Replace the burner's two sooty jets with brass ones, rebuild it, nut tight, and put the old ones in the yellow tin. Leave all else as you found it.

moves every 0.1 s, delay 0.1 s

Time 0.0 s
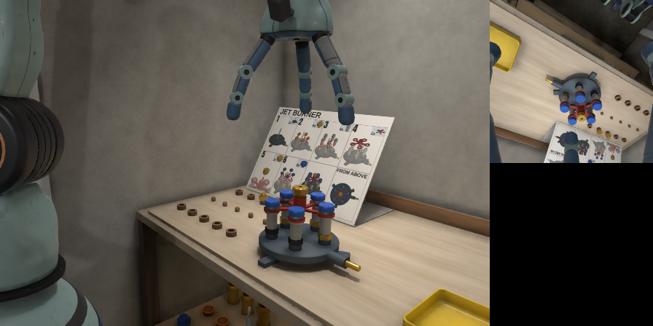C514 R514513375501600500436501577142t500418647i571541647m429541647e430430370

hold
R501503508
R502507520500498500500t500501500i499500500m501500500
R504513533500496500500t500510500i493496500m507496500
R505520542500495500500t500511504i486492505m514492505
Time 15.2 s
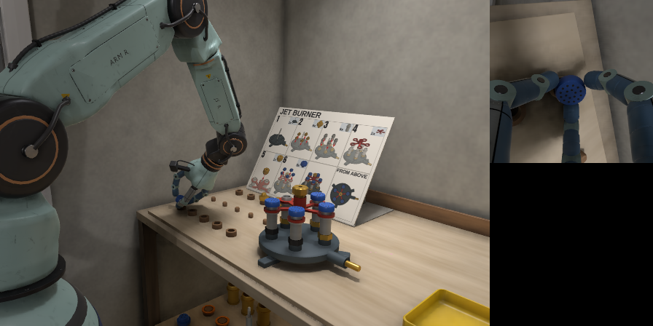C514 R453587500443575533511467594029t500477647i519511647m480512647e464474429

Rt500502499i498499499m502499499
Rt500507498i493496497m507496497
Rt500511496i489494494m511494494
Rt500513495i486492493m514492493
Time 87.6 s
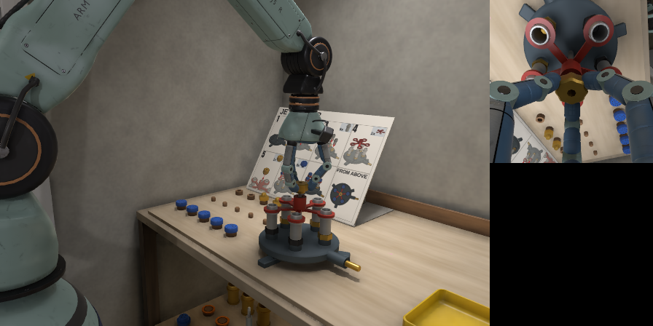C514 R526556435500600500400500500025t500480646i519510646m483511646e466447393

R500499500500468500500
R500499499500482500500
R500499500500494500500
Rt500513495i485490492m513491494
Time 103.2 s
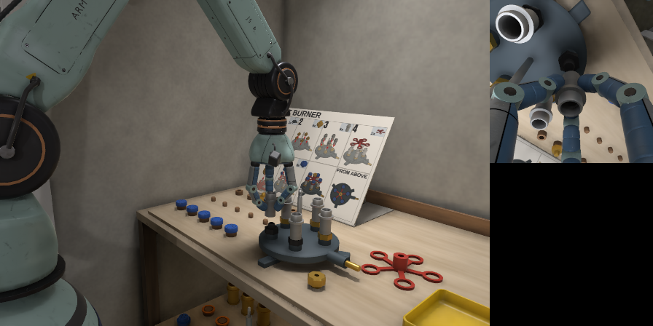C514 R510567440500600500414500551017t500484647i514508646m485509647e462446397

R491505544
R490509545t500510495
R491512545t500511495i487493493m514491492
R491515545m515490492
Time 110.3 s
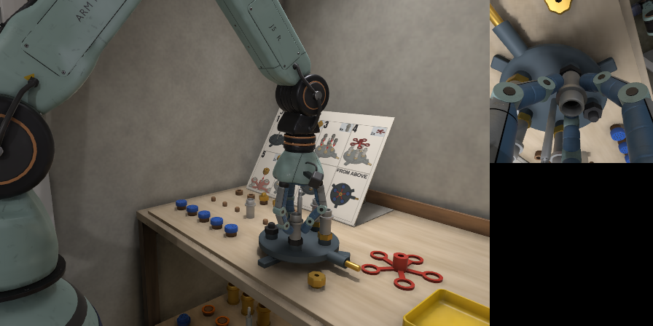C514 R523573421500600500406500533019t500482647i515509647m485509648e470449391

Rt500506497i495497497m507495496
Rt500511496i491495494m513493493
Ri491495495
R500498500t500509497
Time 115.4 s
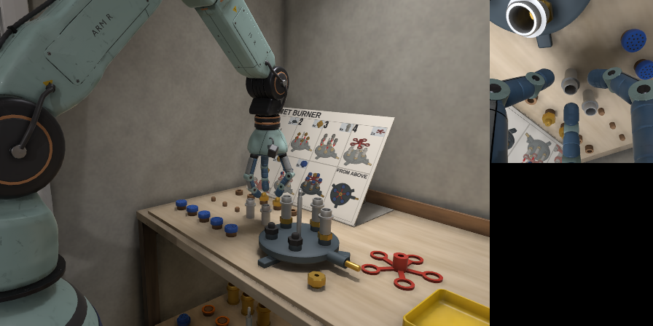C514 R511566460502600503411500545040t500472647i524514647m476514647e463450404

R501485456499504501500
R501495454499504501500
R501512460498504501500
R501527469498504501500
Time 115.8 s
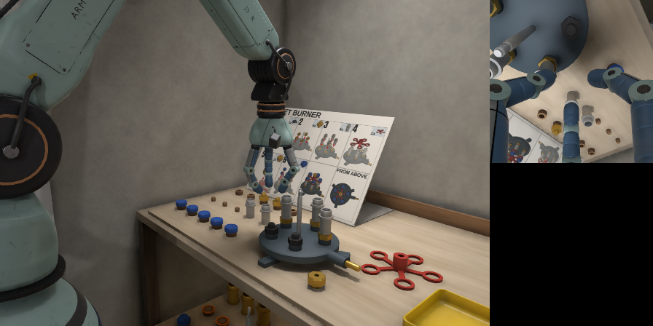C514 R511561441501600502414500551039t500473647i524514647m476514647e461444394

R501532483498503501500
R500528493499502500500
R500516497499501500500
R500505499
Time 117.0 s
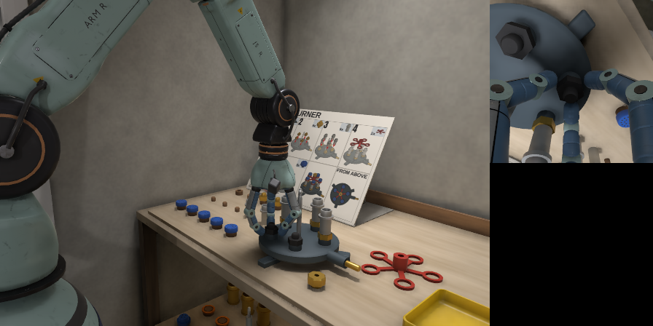C514 R511581434500600500416500554032t500475646i520512646m479512646e469451399

hold
Rt500504501i498499501m503499501
Ri496498500m504498500
Rt500506500i495497500m505497500
Rt500501499i495497500m505497500
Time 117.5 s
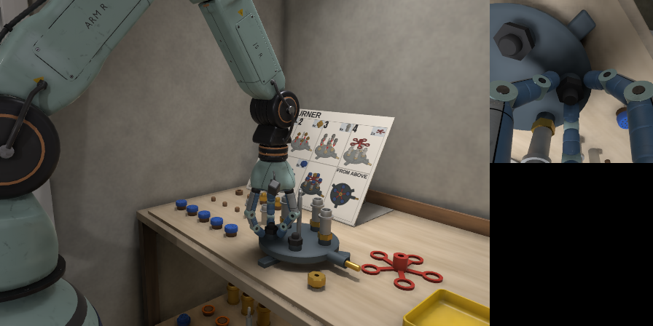C514 R512581434500600500416500554027t500479647i518511647m482511647e469451399

Rt500501499i496497500m500500499
Rt500505498i497498498m504498498
Rt500510497i492496496m509495496
Rt500511496i491495495m511493495
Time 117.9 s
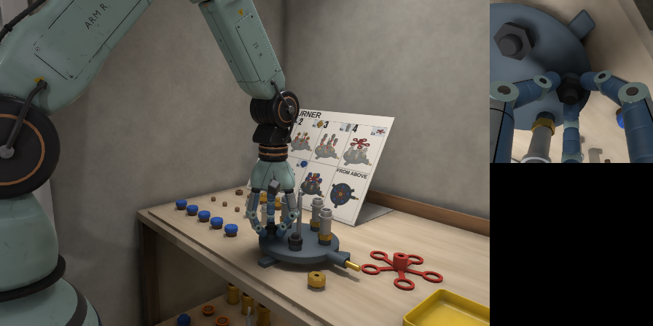C514 R511581434500600500416500554024t500480647i517509647m482510647e469451399

Rm511493495
R499498500i491494495
R500490500
R500481501
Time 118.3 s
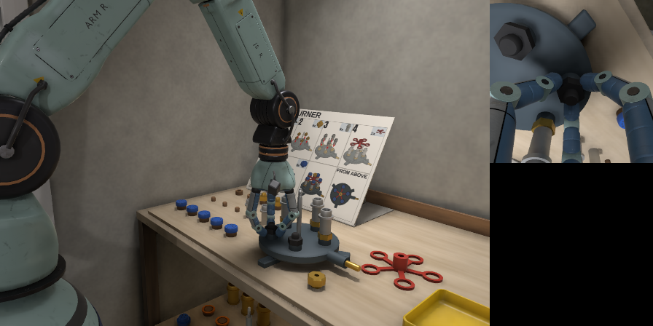C514 R512580434500600500416500554023t500481647i516509646m483510647e468450398

R501473503
R502468507
R505464515t500510496i489494495m512492494
R508464524t500511495i488493494m513491493
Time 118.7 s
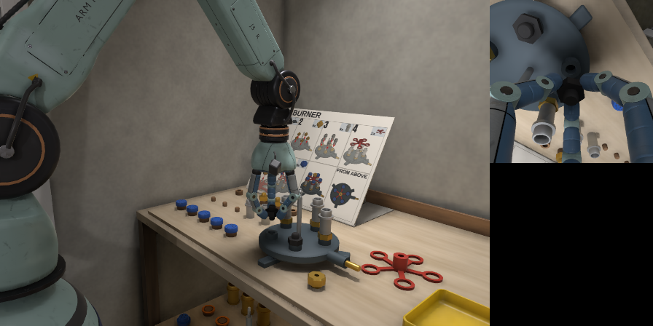C514 R512568436500600500416500554023t500481647i516509646m483510647e463446395

R512474534t500512495i487492493m514490492
R514488540
R515501544
R515512543
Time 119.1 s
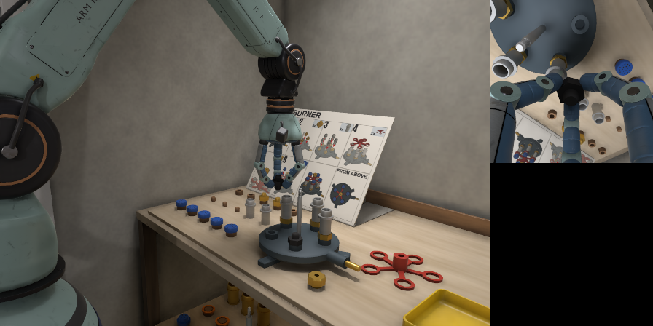C514 R517558451500600500416500554022t500481647i516509646m483510646e466451402

R514520542
R513524540
R513528539
R513530537
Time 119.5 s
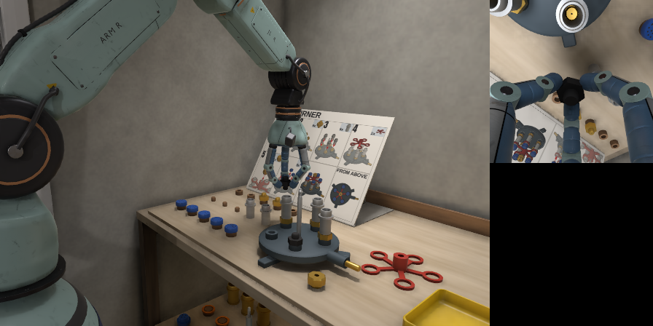C514 R523567470499600499416500554022t500481647i516509646m483510646e473466415

R512531536
R511531534
R510527528
R507521521
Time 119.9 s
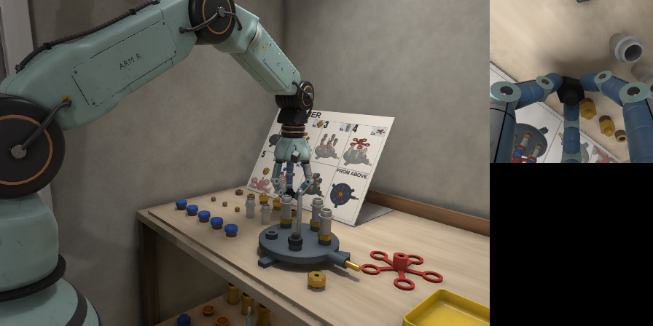C514 R528580485499600499416500554022t500481647i516509646m483510646e478484425

R504511511
hold
hold
hold
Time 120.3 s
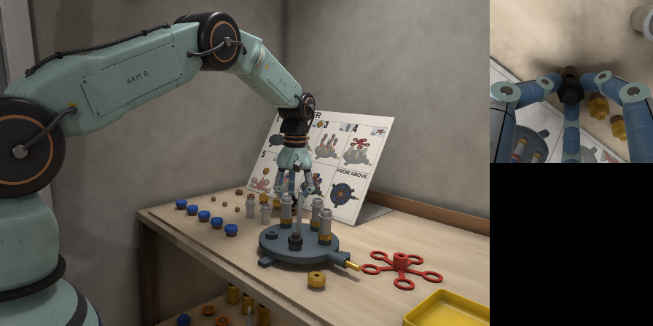C514 R529584489499600500416500554022t500481647i516509646m483510646e479488427

R500501500
R501502500
R501503500
R501504500
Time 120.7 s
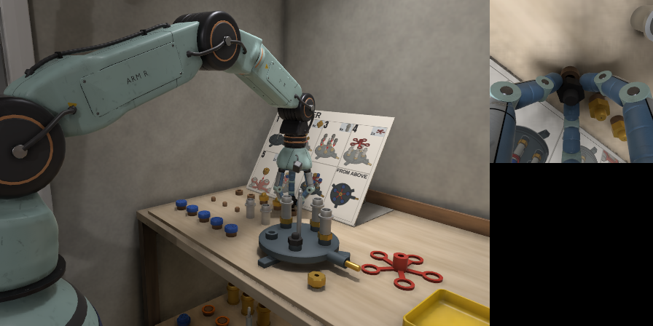C514 R529584489500600500416500554022t500481647i516509646m483510646e479489427

R500505500
R500505500
R500505500i486493493
R500505500
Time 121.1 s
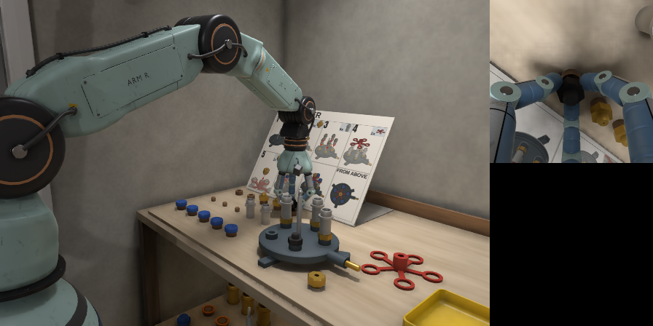C514 R530587489500600500416500554022t500481647i516509646m483510646e480490427

R500505500
R500505500
R500505500
hold
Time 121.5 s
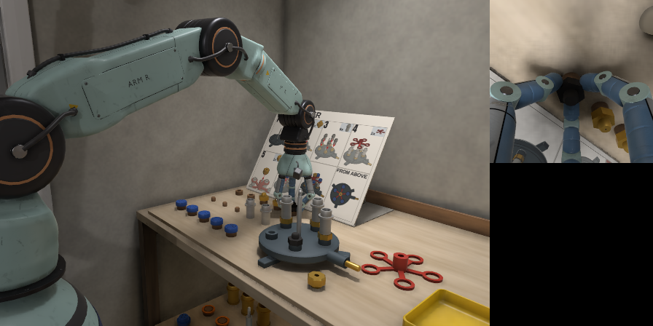C514 R530589489500600500416500554022t500481647i516509646m483510646e480491428

hold
Rt500506498i493496497m507495497
Rt500501500i499500500m501500500
R500500500t500498500i502501500m498501500
R500498500t500496500i504502500m497502500
R500492500t500492499i507504499m494503499
R499485500i506503500m494503500
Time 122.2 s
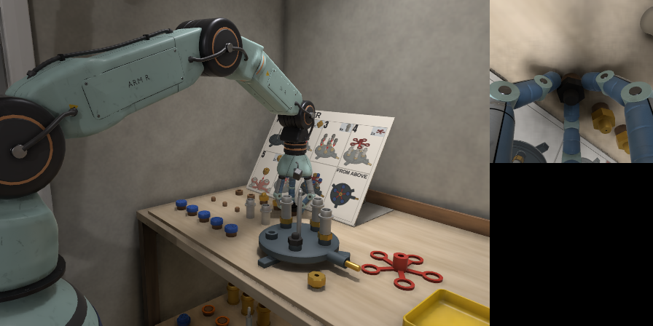C514 R530588489500600500416500554029t500477647i519511646m480512647e480490427

R496481504500498500500t500496500m496502500
R491480510500496500500
R485486519500494500500
R480494525500493500500
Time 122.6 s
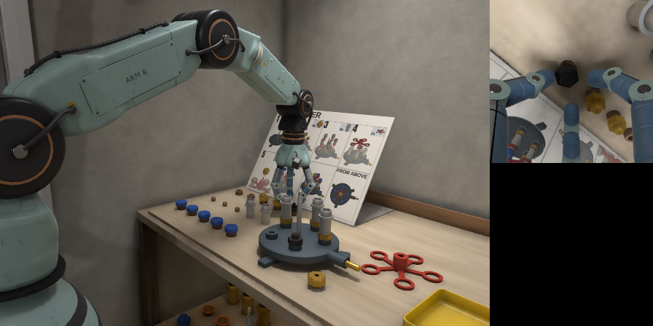C514 R527580492500600500414500551040t500472647i524514646m476514647e477487428

R483503521500495500500
R488508514500496500500
R494506507
hold
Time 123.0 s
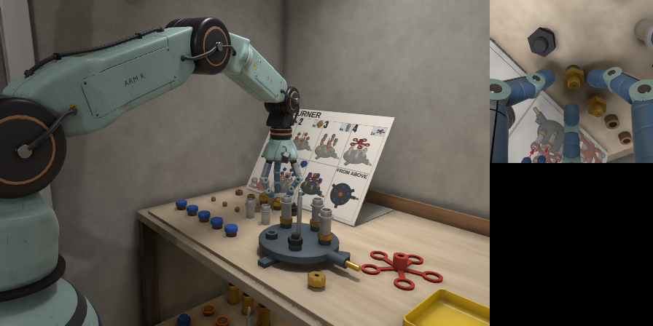C514 R520582500500600500410500544040t500472647i524514646m476514647e474491432

hold
hold
R501507500
R500514500t500501500
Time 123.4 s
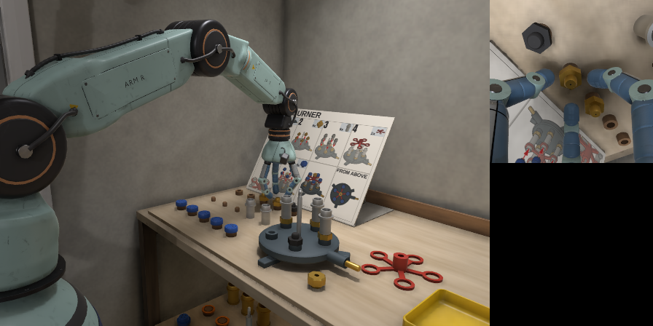C514 R520583500500600500410500544040t500472647i524514646m476514647e474492432

R500517500t500505499i496497499m505497499
R500515500t500502500i498499500m502499500
R500509500t500504498i495497498m505497498
Rt500499500i500500501m500500501
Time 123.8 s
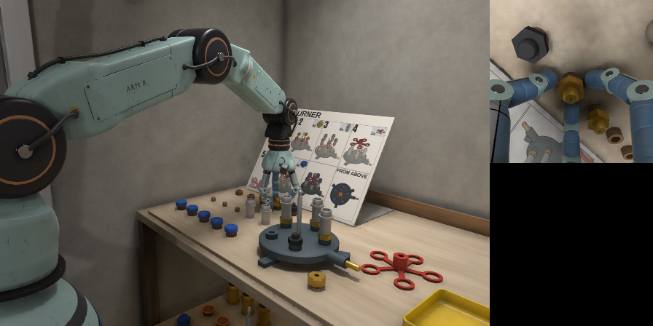C514 R520589500500600500410500544033t500475646i521512646m479512646e475495433

R500500500i501501501m499500501
Rt500503501i498499501m502498501
Ri496498500m504497500
Rt500505500m505497500
Rt500505500i496497500m505498500
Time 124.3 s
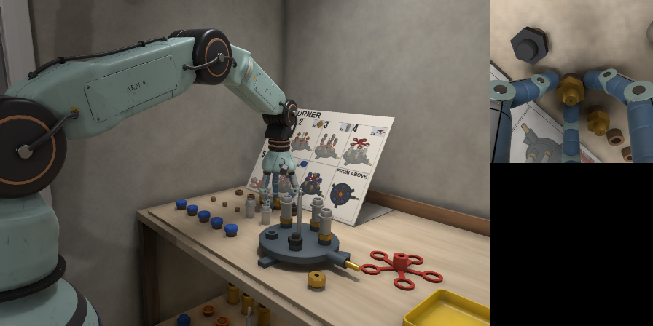C514 R520589500500600500410500544027t500478647i519511647m481511647e475495433

Rt500501500i496498500m501500500
Rt500503499i496498499m504498498
Rt500507497i491495495m510494495
Rt500508496i490495494m511493494
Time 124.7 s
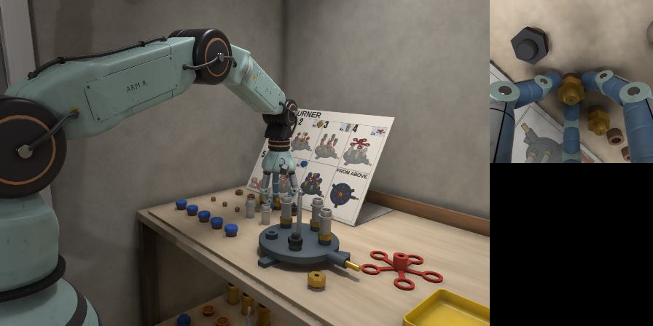C514 R520589500500600500410500544025t500480647i517510647m482510647e475495433

Ri491495495
Rm510494495
hold
hold
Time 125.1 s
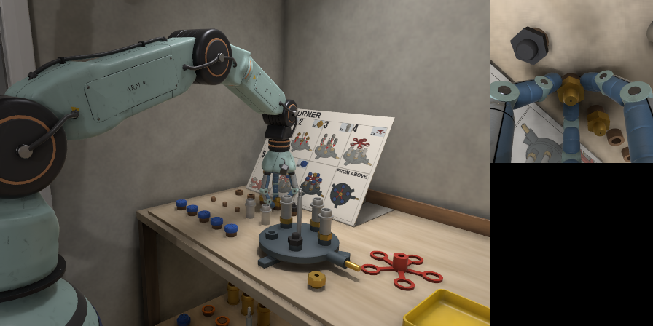C514 R520589500500600500410500544023t500480646i517509646m483510646e475495433

R500490500
R500480499
R499473492
R498469484
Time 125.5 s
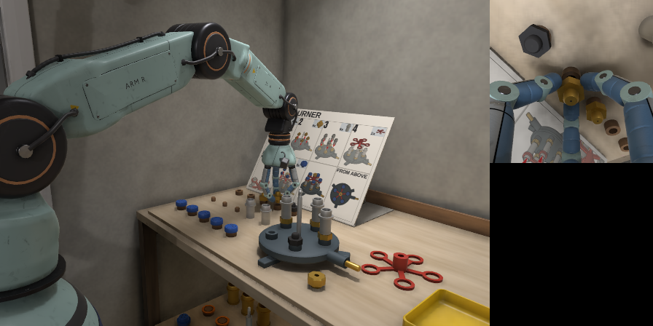C514 R520582499500600500410500544023t500480646i517509646m483510646e474489431

R497465475t500509496i489495494m511492494
R495464466t500510496i487494494m513491494
R494466460m513491493
R494469458
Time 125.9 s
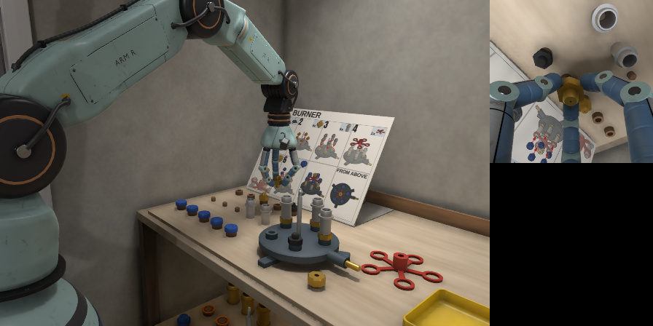C514 R518567485500600501410500544023t500480646i516509646m483509647e471470421

R494471456
R494475455
R494479453
R493483452
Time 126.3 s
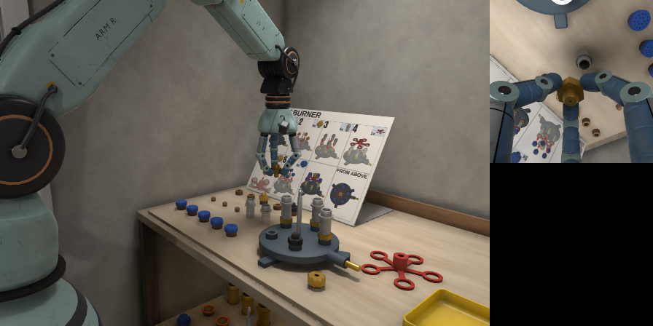C514 R516556466501600501410500544023t500480646i516509646m483509646e465453407

R493489450
R493497450
R494510453
R495523458
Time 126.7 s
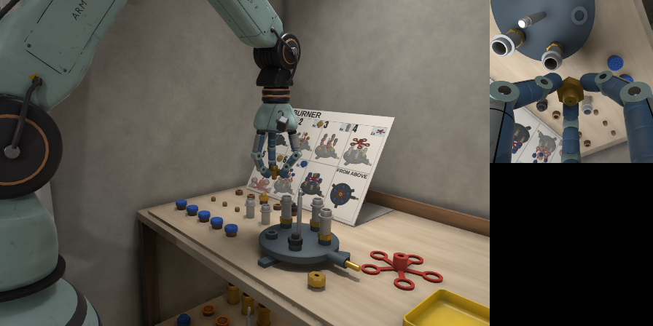C514 R513555444500600501410500544023t500480646i516509646m483509646e460444395

R496536468
R497543479
R498540489
R499530496
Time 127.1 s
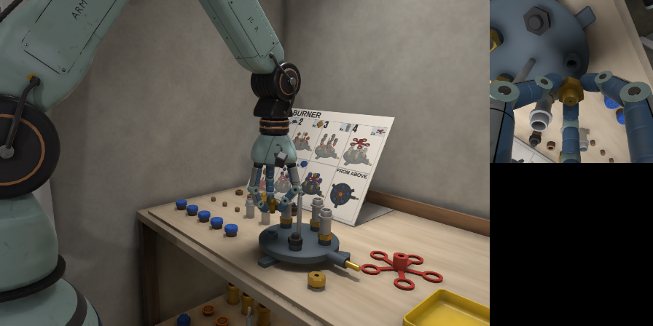C514 R512572434500600500410500544023t500480646i516509646m483509646e465447396

R499517499
R500505500
hold
hold
R500500500
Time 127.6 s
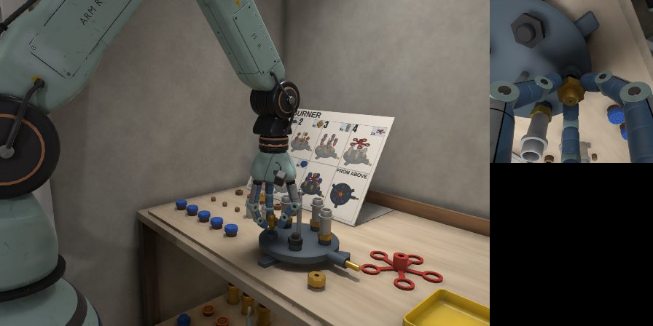C514 R512576434500600500410500544023t500480646i516509646m483509646e467449397

R500502500
R500504500
R500504500
R500504500
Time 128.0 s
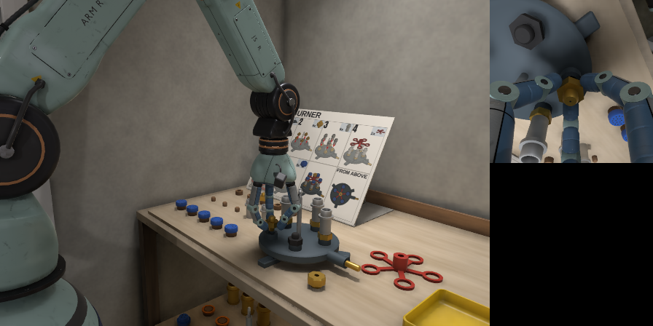C514 R512578434500600500410500544023t500480646i516509646m483509646e467450398

R500505500
R500505500
R500505500
R499505500t500511495i488493494
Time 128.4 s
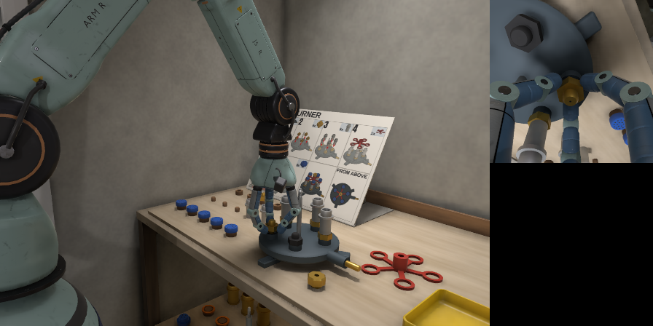C514 R512580434500600500410500544023t500480646i516509646m483509646e469451399

R499504500
R500503500
hold
hold
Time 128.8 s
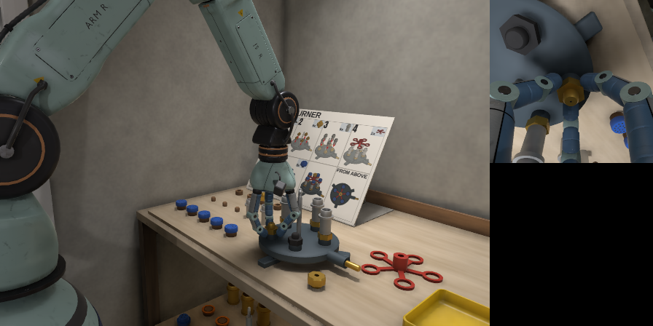C514 R512581434500600500410500544023t500480646i516509646m483509646e469451399

Rt500505498i494496497m507496497
R500500500t500500501i499500500m501500500
R500499500t500498500i502501500m498501500
R500498500t500496500i503502500m497502500
R500492500t500494500i506503500m494503500
R501484499500499500500t500495500i505503500m495503500
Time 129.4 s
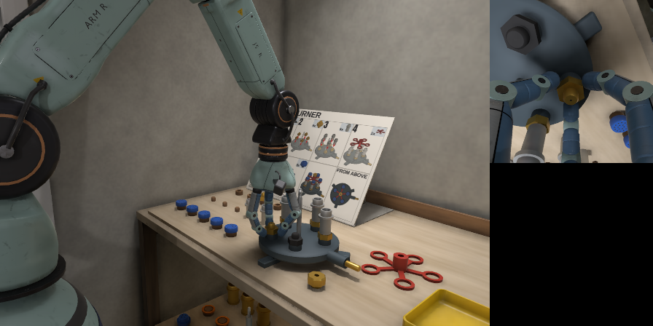C514 R512579434500600500410500544031t500476647i520511646m479511647e468451398

R505481493500495500500
R511482487500489500500
R518487480500485501500
R522493474500483501500
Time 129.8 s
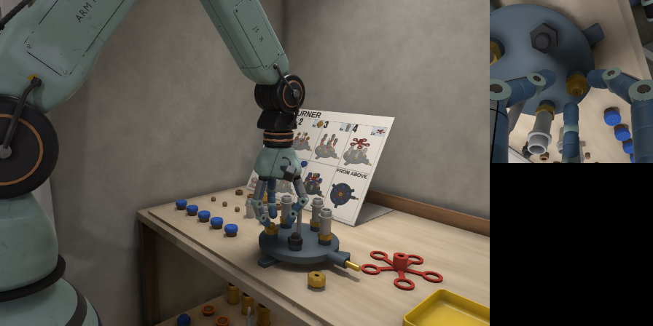C514 R516572428500600500405500530038t500473647i523513646m476513647e467447394

R519502476500485500500
R514508482500489500500
R507506491500494500500
hold
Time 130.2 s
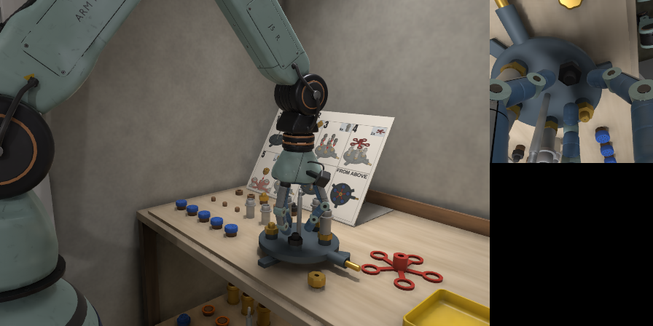C514 R523574421499600500401499514038t500473647i523513646m476513647e470449391

R500500500
hold
R500502500
R500507500
R500513500t500501500m501500500
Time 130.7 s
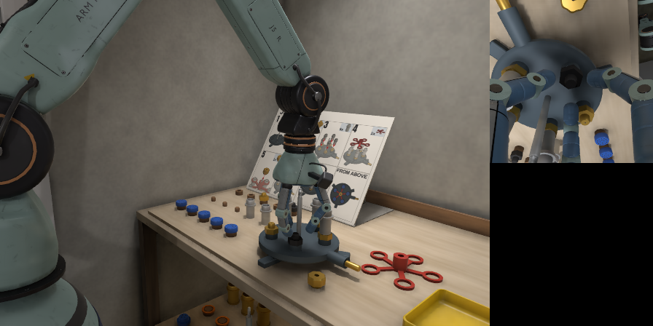C514 R523574421500600500401500514038t500473647i523513646m476513647e471449392

R500516500t500504499i495497499m506497498
R500515499t500501500i500500501m501500500
R500509499t500504499i495497498m505497498
Rt500499501i501501501m499501501
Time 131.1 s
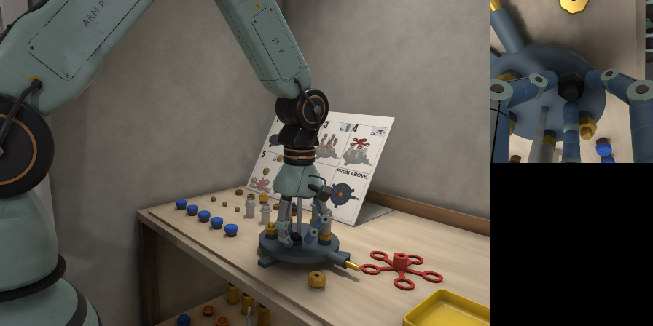C514 R523581420500600500401499514033t500475646i522512646m479512646e474452393

hold
Rt500504501i498499501m502499501
Rt500505500i496498500m504498500
Rt500506500i495497500m504497500
